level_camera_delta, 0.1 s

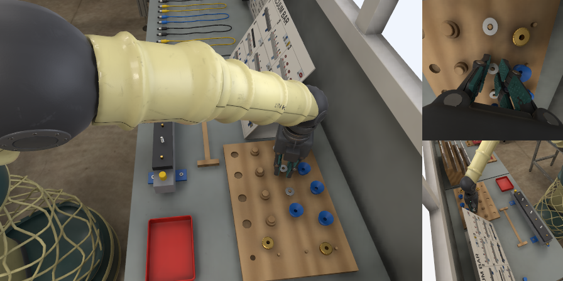R 183 639 393, 0 100 0, 97 0 -25, 20. Camera 668, -2 80 60, 100 3 0

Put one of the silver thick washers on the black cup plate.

R492479506500500500480
